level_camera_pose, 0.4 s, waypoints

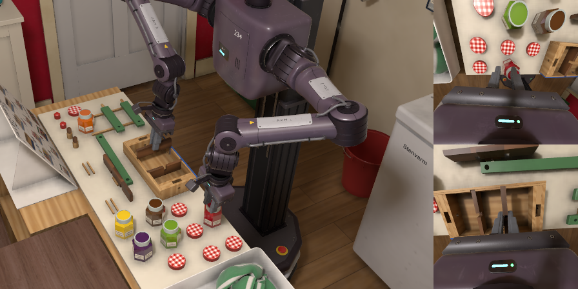R -121 1187 1405, -17 98 -11, -53 0 85, 9. L 60 1141 1106, -10 98 15, -53 -18 83, 22. Base. Camera 1280, 4 64 77, 100 -7 0
R470797601483598489447500585009 L515785526490598515447482583022 B500500500

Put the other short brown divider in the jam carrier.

R470799601483598489447500585000
